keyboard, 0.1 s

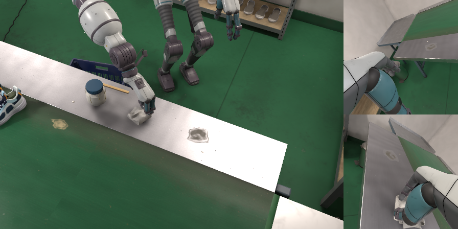R -65 1171 909, 2 100 -5, 57 -5 -82, 10, tips 21 37 153, 23 81 154, 8 54 92. L 259 944 1185, 0 100 0, -37 0 93, 119, tips 22 14 152, 30 -130 154, 6 -130 154. Camera 1997, 3 80 60, 100 -4 0

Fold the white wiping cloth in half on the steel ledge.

R> d1 s1 z10 thumb 0 -1 0 index -1 2 -1
